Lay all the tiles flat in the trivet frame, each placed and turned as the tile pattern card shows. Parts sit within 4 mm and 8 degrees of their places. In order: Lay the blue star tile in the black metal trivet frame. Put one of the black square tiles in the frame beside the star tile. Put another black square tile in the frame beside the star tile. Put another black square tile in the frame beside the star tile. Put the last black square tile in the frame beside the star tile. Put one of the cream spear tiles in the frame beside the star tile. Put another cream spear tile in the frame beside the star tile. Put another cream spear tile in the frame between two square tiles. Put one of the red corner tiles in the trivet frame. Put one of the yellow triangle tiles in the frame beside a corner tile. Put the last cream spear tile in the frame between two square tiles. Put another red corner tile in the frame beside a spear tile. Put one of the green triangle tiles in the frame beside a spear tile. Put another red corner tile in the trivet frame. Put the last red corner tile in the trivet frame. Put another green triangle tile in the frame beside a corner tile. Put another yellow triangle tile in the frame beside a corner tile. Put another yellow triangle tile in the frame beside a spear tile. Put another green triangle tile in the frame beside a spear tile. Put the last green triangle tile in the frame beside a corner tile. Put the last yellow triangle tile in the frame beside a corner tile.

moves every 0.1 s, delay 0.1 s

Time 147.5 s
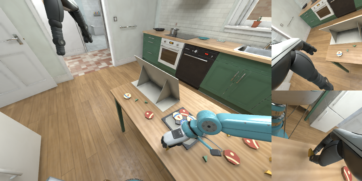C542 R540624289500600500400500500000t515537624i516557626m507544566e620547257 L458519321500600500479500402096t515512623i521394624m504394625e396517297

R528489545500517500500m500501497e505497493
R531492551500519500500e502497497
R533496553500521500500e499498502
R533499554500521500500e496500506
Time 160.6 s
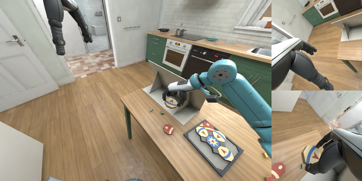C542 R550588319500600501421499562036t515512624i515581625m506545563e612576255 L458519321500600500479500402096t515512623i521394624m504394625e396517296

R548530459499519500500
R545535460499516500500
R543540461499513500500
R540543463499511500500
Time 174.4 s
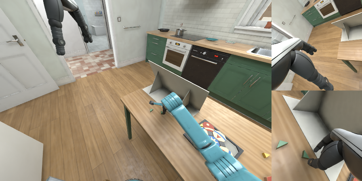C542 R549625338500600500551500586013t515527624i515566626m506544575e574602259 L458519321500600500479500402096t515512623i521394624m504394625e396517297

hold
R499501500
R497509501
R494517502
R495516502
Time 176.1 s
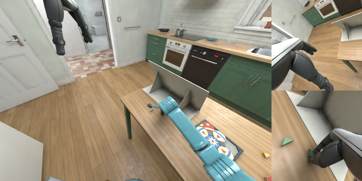C542 R547632339500600500551500586000t515534624i516555625m506544572e573603258 L458519321500600500479500402096t515512623i521394624m504394625e396517296

R500493500m500500497
R500487500i501493498m500500497
R501482499t500507498m500500497
R505481492500493500500m500500497e517495500
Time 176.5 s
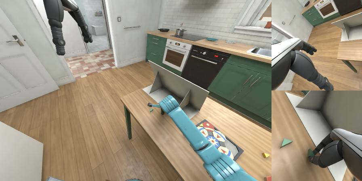C542 R547629339500600500551500586000t515535624i516556625m506544569e573602258 L458519321500600500479500402096t515512623i521394624m504394625e396517297

R510485482500485500500m500500497e532497490
R517489472500476500500t501508498i501492497m500500497e544499476
R523491464500468500500t501509498m500500497
R529492462499463500500t502510497i502490496m500501498
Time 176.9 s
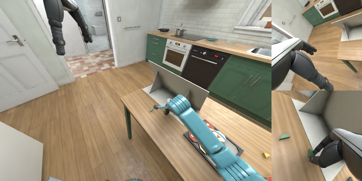C542 R552622330500600501527499596000t515535624i516555625m506544565e590601250 L458519321500600500479500402096t515512623i521394624m504394625e396517296

R533495464499461500500m500501498
R537499469499460500500
R541502474499460501500t501510497
R543504480499462501500
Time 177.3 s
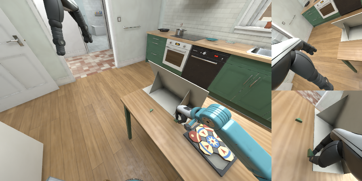C542 R566621315501600500470500595000t515535624i517555625m507545563e613590232 L458519321500600500479500402096t515512623i521394624m504394625e396517297

R544505486500465501500
R537507491500472501500
R529508495500479501500
R517508497500487500500
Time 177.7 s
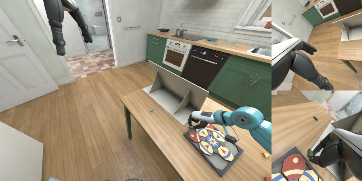C542 R582623309500600500431500572000t515535624i517555625m507545563e621581226 L458519321500600500479500402096t515512623i521394624m504394625e396517297

R509506498500493500500
R504504499
hold
hold
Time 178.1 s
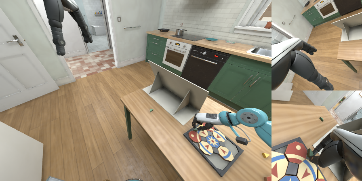C542 R586625309500600500424500565000t515535624i517555625m507545563e621581226 L458519321500600500479500402096t515512623i521394624m504394625e396517297

hold
R500501500t501508498i501492498
R501503500500501500500t501507498i500494498
R502505501500502500500t501506498
R502506501500502500500t501505499i501495498m500500501
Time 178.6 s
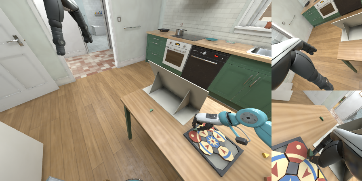C542 R586626309500600500424500565000t515535624i516555626m507545563e621581226 L458519321500600500479500402096t515512623i521394624m504394625e396517297

R501505499500502500500m500500502
R501502498t501505499
Rm500499502
R501500499t501504499
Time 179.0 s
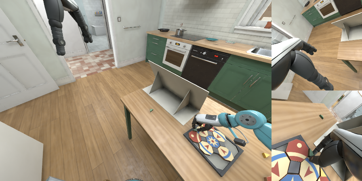C542 R587628308500600500426500567000t515535624i516556625m507545564e621581225 L458519321500600500479500402096t515512623i521394624m504394625e396517297

Ri500495499
hold
Rm500500501
hold
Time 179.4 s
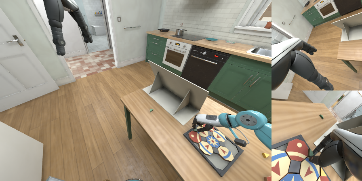C542 R587628308500600500426500567000t515535624i516556626m507544565e621581224 L458519321500600500479500402096t515512623i521394624m504394625e396517297

Rm500500501e498504501
Re493512500
Re488518500
Re485520501
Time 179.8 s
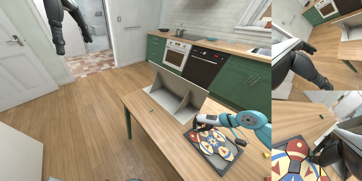C542 R587627308500600500426500567000t515535624i516556626m507544567e619585224 L458519321500600500479500402096t515512623i521394624m504394625e396516296

Re485519501
hold
hold
hold
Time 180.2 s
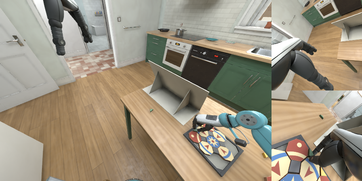C542 R587628308500600500426500567000t516535624i516556626m507544567e615590224 L458519321500600500479500402096t515512623i521394624m504394625e396517296

Rt500502499i500498499
Rt499500500i500499500
Rt500499500i500501500
Rt500498500i500502500
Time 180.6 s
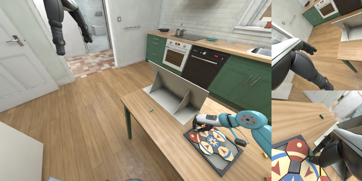C542 R587628308500600500426500567001t515534624i516557626m507544567e615590224 L458519321500600500479500402096t515512623i521394624m504394625e396517296

Rt501498500i500502500
Rt500497500i499503500
Rt500492500i499510500m500500502
Rt500491500i499510499m500501503
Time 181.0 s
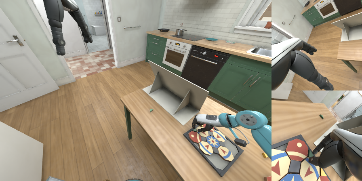C542 R587628308500600500426500567007t515530624i515561626m507544567e615590224 L458519321500600500479500402096t515512623i521394624m504394625e396517297

Rm500501504
Rt500498500
Rt500501500m500500502
Rm500500502
R500498501
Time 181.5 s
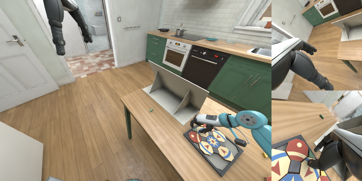C542 R587628308500600500426500567016t515525624i515568625m507545572e615590224 L458519321500600500479500402096t515512623i521394624m504394625e396517297

R500495501
R500491500m499499501
R500487500
R504486496t499494500i500506500m500499501
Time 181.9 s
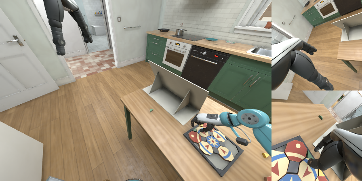C542 R587624308500600500426500567016t515525624i515568625m506544573e616589225 L458519321500600500479500402096t515512623i521394624m504394625e396517297

R512488488500499500500t500488500i500512500m500500501
R523491476t500483500i500516500m500500501
R533494466500499500500t500485500i500514500e514483464
R540496459499498500500t500491500e513479457
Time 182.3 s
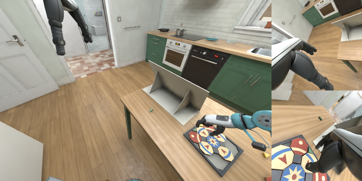C542 R596620299500600501425500567040t515509625i515585625m506544574e620583215 L458519321500600500479500402096t515512623i521394624m504394625e396517296

R543498455e510478455
R544499454500498500500e504483457
R544501454e497492462
R545503454499498500500e492499468
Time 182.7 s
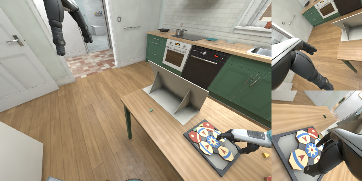C542 R613619279500600501424499565045t515505624i515588625m506544574e622577197 L458519321500600500479500402096t515512623i521394624m504394625e396517297

R545505454
R544507454499498499500
R543508456
R537509462499499500500
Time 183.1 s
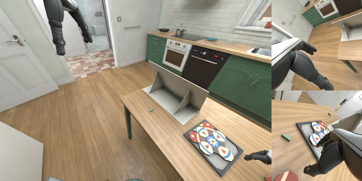C542 R632621260500600501422499563045t515505624i515588625m506544574e617578187 L458519321500600500479500402096t515512623i521394624m504394625e396517297

R528509470499499500500
R519508480
R511507489
R505505495
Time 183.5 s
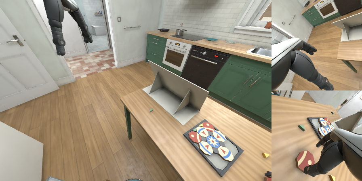C542 R640625251500600501421499562045t515505624i515588625m506544574e617578185 L458519321500600500479500402096t515512623i521394624m504394625e396517297

hold
hold
hold
R500510500
R501519500
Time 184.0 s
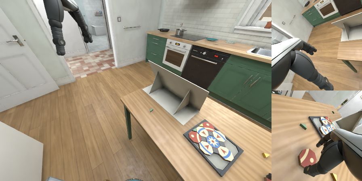C542 R641626250500600501421500562045t515505624i515588625m506544574e616578185 L458519321500600500479500402096t515512623i521394624m504394625e396517297

R501518500
R500510500t500502500i500496500
R500505501t500505500i500494500
R500503501i500494500
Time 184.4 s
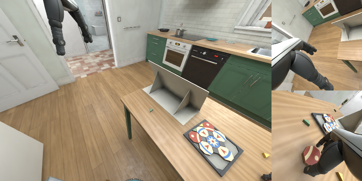C542 R641632250500600500421500562043t515506624i515586625m506544574e616580186 L458519321500600500479500402096t515512623i521394624m504394625e396517297

Rt500504500i500494500
Rt500504500i500494500
Rt500499500i500499500
Rt500503500i500497500m500500499
Rt501508500i501493500m500500497
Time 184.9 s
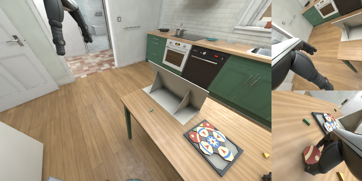C542 R641632251500600500421500562037t515510625i515581625m506544574e616580186 L458519321500600500479500402096t515512623i521394624m504394625e396517297

Rt501511499i501490499
R500497500m500500497
R500493500t500511499i501489499m500500497
R500486500m500500497
R499481501500501500500m500500497
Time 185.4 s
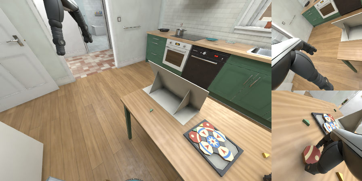C542 R641630250500600500421500562036t515511624i515580625m506544570e616579186 L458519321500600500479500402096t515512623i521394624m504394625e396517296

R495480508500507500500m500500497
R491483517499516500500
R486487527499527500500t501511499m500500497e493506493
R481491535500536500500e490509492
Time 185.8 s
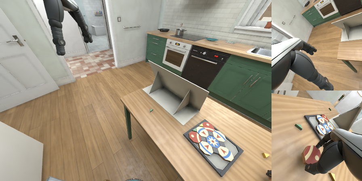C542 R638623255500600499433501574036t515511624i515580625m506544566e615580184 L458519321500600500479500402096t515512623i521394624m504394625e396517297

R478494539501541500500
R477497541501542500500m500501498
R477502542501542500500
R478505540501539500500e495518516
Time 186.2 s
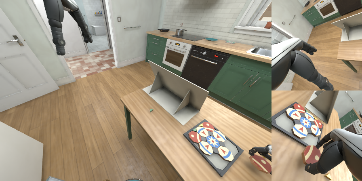C542 R630621272500600498485502599036t515511624i515580625m506545563e612584184 L458519321500600500479500402096t515512623i521394624m504394625e396517297

R482506532502532500500
R487507524502523499500
R492508514501514500500
R496507507501507500500
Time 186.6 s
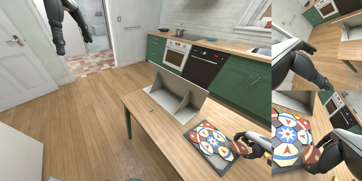C542 R623623284500600499524500597036t515511624i515580625m506545563e610590190 L458519321500600500479500402096t515512623i521394624m504394625e396517296

R498504503501503500500
hold
hold
hold
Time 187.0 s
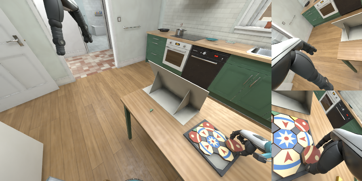C542 R622625286500600500531500595036t515511624i515580625m506545563e609592192 L458519321500600500479500402096t515512623i521394624m504394625e396517297

hold
hold
R501500499
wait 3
R500501500
R500504500
